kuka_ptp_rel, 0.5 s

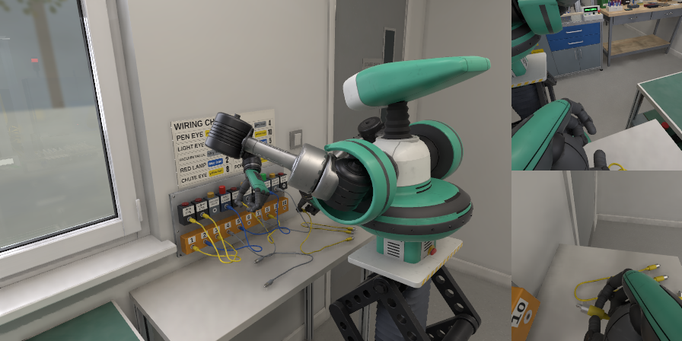R joints 101 31 -126 101 -117 80 12, 517 -186 94, 52 12 -85, -17 -96 -24, 3, tips 18 33 106, 19 58 108, 7 44 64, -11 42 57, -22 42 52. L joints 123 35 -125 100 -57 112 66, 373 251 279, 7 53 -84, 100 1 9, 13, tips 18 -27 106, 17 -67 107, 7 -43 74, -10 -40 66, -21 -39 59. Torso joints 313. Base. Camera -371 810 666, 74 -61 -27, -65 -76 -5

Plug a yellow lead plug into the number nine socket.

R: PTP_REL {A1 -0.73, A2 -2.46, A3 1.38, A4 -4.31, A5 -0.63, A6 -5.51, A7 -8.45}
R: GRIP(0.0)
L: GRIP(12.8)
